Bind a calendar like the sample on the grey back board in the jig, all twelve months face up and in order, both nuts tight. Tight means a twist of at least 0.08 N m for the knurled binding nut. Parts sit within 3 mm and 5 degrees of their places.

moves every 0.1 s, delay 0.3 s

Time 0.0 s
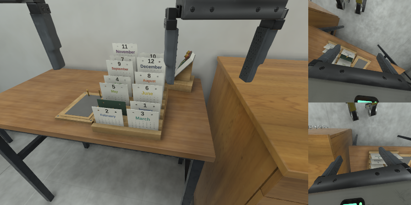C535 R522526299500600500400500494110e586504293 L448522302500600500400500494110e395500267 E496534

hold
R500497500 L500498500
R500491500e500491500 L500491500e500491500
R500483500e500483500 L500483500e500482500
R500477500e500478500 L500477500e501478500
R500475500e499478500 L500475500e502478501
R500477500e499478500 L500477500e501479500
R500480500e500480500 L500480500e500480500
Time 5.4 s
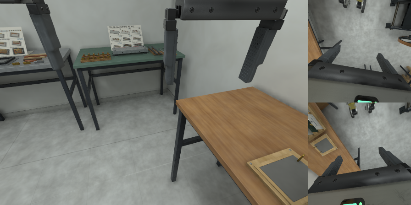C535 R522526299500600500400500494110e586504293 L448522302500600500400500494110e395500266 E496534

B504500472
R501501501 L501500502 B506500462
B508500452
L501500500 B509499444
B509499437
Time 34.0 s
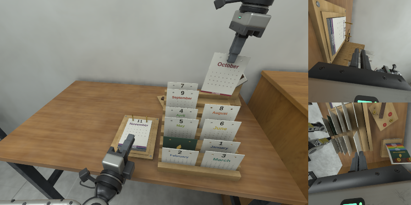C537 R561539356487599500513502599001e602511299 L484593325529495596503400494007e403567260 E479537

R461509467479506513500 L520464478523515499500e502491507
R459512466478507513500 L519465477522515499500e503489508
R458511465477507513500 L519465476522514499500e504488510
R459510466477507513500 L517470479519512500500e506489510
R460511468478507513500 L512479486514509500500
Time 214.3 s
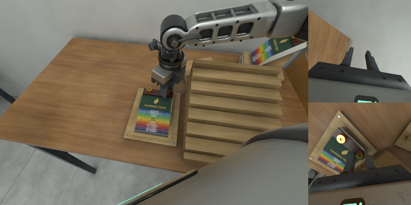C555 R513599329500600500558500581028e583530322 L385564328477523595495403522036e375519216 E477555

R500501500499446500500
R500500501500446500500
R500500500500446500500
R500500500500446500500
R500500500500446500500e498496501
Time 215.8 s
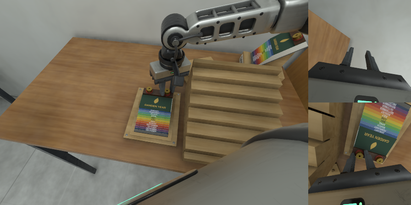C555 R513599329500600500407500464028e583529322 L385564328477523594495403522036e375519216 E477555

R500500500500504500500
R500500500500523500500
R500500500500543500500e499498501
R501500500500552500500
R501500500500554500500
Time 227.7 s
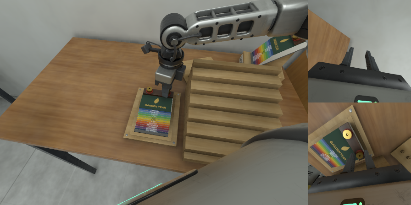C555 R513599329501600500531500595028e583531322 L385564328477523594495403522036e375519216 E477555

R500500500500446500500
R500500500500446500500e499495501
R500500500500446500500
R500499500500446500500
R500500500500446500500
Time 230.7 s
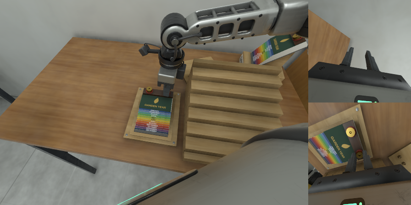C555 R513599329500600500536500593020e583530321 L385564328477523594495403522036e375519216 E477555

R500499500500554500500
R500499500500554500500
R500499500500554500500e500500500
R500499500500554500500
R500499500500554500500
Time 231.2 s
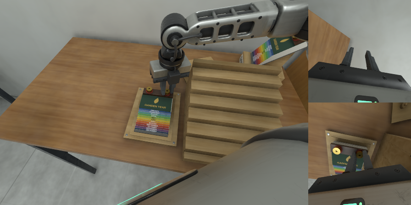C555 R513599329500600500599500516020e583532321 L385564328477523594495403522036e375519216 E477555

R500500500500554500500
R500500500500542500500
R500499500500520500500
hold
hold
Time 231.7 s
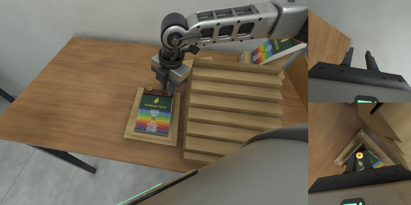C555 R513599329500600500565500424020e584533321 L385564328477523594495403522036e375519216 E477555

R500499500500500500515
R500499500500500500508
hold
hold
R500501500500496500500
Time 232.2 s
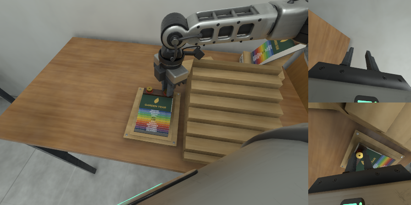C555 R513599329500600500550500413024e584533321 L385564328477523594495403522036e375519216 E477555

R500501500500477500500e498495501
R500501500500457500500
R500500500500448500500
R500500500500446500500
R500500500500445500500
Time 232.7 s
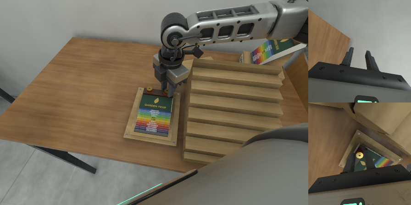C555 R513599329500600500562500422028e583532321 L385564328477523594495403522036e375519216 E477555

R500499500500446500500
R500499500500446500500e498494501
R500500500500446500500
R500500500500446500500
R500500500500446500500
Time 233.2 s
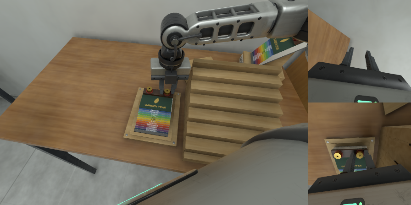C555 R513599329500600500599500512028e583532321 L385564328477523594495403522036e375519216 E477555

R500500500500446500500
R500500500500446500500
R500500500500446500500e501496500
R500500500500446500500
R500500500500446500500
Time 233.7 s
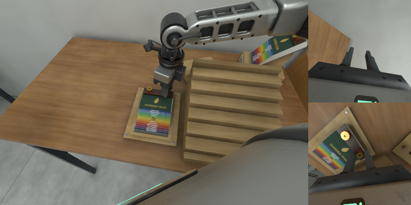C555 R513599329500600500540500592028e583531322 L385564328477523594495403522036e375519216 E477555

R500501500500446500500
R500500500500446500500e500495501
R500500500499446500500
R500499500500446500500
R500500500500446500500
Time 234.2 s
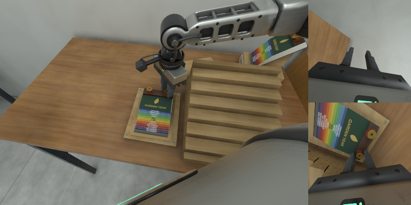C555 R513599329500600501442500581028e583530322 L385565328477523594495403522036e375519216 E477555

R500500500500446500500
R499500500500450500500
R500500500500469500500e499496501
R500500500500489500500
hold
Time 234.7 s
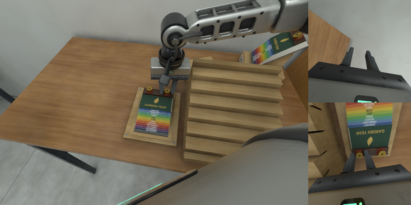C555 R513599329500600500400500492028e583528322 L385564328477523594495403522036e375519216 E477555

R500500500500500500482
hold
R500500500
hold
R500500500500504500500
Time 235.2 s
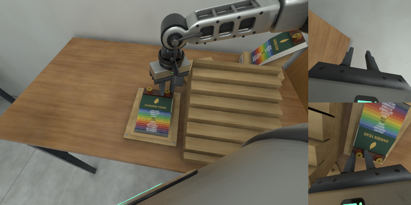C555 R512599329500600500407500464019e583528322 L385565328477523594495403522036e375519216 E477555

R500500500500523500500
R500500500500543500500
R500500500500552500500
R500500500500554500500
R500500500500555500500e501501500
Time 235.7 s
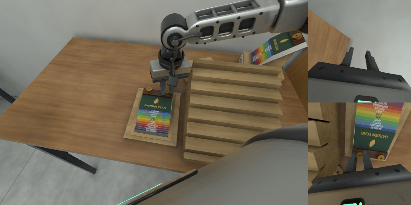C555 R512599329500600500401500488019e583528322 L385565328477523594495403522036e375519216 E477555

R500500500500554500500
R500500500500554500500
R500500500500554500500e500501500
R500500500500554500500
R500500501500554500500
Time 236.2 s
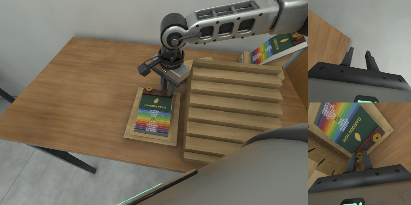C555 R513599329500600500438500579019e583529322 L385564328477523594495403522036e375519216 E477555

R500500501500554500500e501500500
R500500501500554500500
R500500500500554500500
R500500500500555500500
R500500500500554500500e500499500
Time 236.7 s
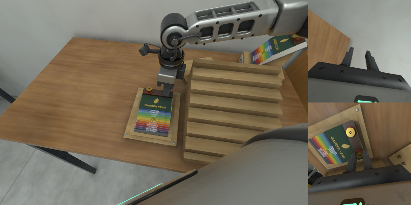C555 R513599329500600500536500593019e583530322 L385564328477523594495403522036e375519216 E477555

R500500500500554500500
R500500501500554500500
R500500501500554500500
R500500501500554500500
R500500501500554500500
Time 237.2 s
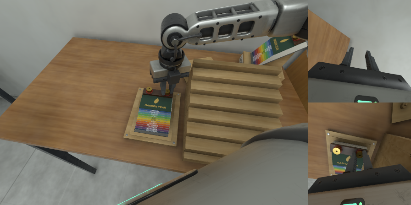C555 R513599329500600500599500516019e583531321 L385564328477523594495403522036e375519216 E477555

R500500501500554500500e500500500
R500500500500551500500
R500500500500532499500
hold
R501500500500501500500
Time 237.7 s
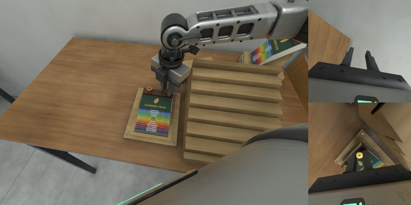C555 R512599329500600500565500424019e584533321 L385564328477523595495403522036e375519216 E477555

hold
hold
R500499500500500500515
R500499500500500500509
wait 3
R500500500
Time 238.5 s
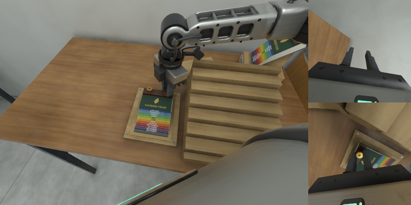C555 R513599329500600500550500413019e584533321 L385564328477523594495403522036e375519216 E477555

R500501500500497500500
R500501500500479500500
R500500500500460500500
R500500500500452500500
R500500500500450500500e499494501
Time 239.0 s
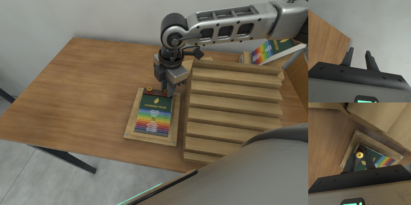C555 R513599329500600500552500415028e584533321 L385564328477523594495403522036e375519216 E477555

R500500500500450500500
R500500500500450500500
R500500500500450500500
R500500500500450500500
R500500500500451500500
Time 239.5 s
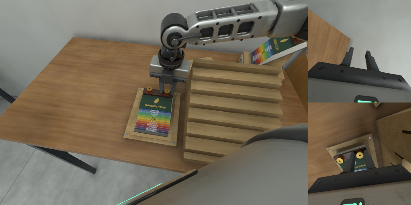C555 R512599329500600500599500484028e583531321 L385564328477523594495403522036e375519216 E477555

R500500500500451500500e498496501
R500500500500450500500
R500499500500450500500
R501500500500450500500
R501500500500450500500
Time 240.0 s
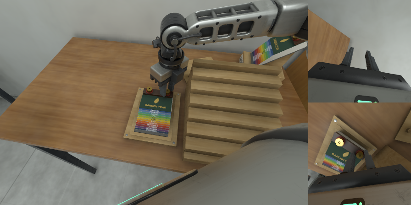C555 R512599329500600500570500571028e583530322 L385564328476523594495403522036e375519216 E477555

R500500500500450500500e501496500
R500500500500450500500
R499500500500451500500
R500500500500454500500
R500500500500471500500
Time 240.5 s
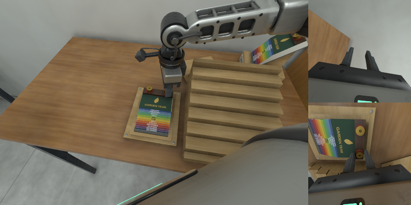C555 R513599329500600500482500598028e583530322 L385564328477523594495403522036e375519216 E477555

hold
hold
R500500500500500500482
hold
hold
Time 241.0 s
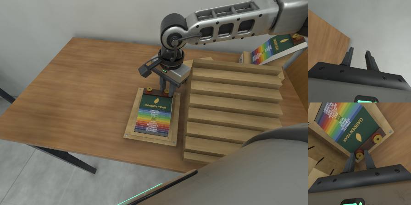C555 R513599329500600500427500569028e583530322 L385564328477523594495403522036e375519216 E477555

hold
R500500500500504500500
R500500500500521500500e501499500
R500500500500540500500
R500500500500548500500
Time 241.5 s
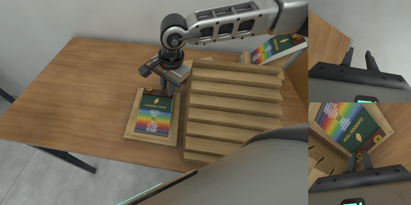C555 R513599329500600500428500569020e583530322 L385564328477523594495403522036e375519216 E477555

R500500500500550500500e501499500
R500500500500550500500
R500500500500550500500
R500500500500550500500
R500500500500550500500
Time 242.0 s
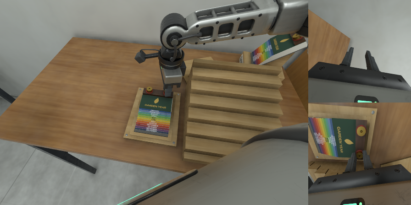C555 R513599329500600500498500600020e583530322 L385564328477523594495403522036e375519216 E477555

R500500500500550500500e500500500
R500500500500549500500
R500500500500549500500
R500500500500550500500
R500500500500550500500
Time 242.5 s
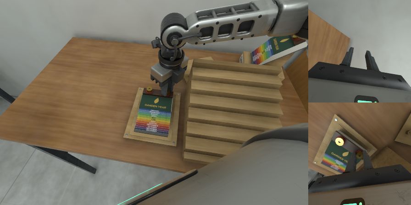C555 R513599329500600500580500560020e583531322 L385564328476523594495403522036e375519216 E477555

R500500500500550500500e500499500
R500500500500550500500
R500500500500548500500
R499500499500536500500
R499500500500523500500
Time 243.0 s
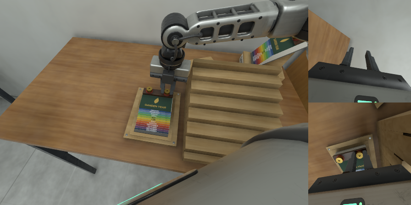C555 R513599329500600500595500470020e584532321 L385564328477523594495403522036e375519216 E477555

R499500500500518500500
R500500500500496500500
hold
hold
hold
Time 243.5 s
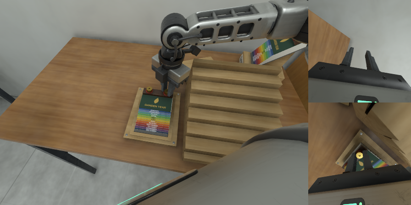C555 R513599329500600500569500427019e584533321 L385564328477523594495403522036e375519216 E477555

hold
R500500500500503500500
R500500500500506500500
R500500500500507500500
R500500500500508500500
hold
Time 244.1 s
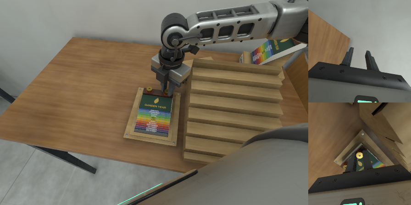C555 R513599329500600500573500432019e584533321 L385564328477523594495403522036e375519216 E477555

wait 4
R500501501
hold
hold
hold
R500501501500501500515
R500501501500501500512
hold
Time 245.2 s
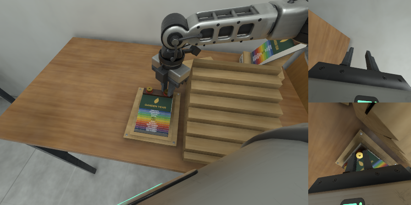C555 R513599329500600500568500427019e584533321 L385564328477523595495403522036e375519216 E477555

hold
R500497499
R500494499
R500484500
R500472500
